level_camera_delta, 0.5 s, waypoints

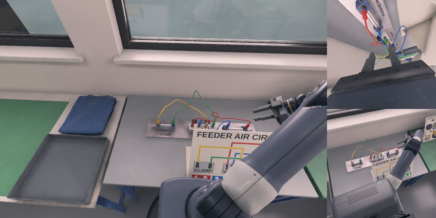R 464 570 424, -67 72 19, -27 1 -96, 40. Base. Camera 781, 0 78 63, 100 0 0

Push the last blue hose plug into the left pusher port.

done
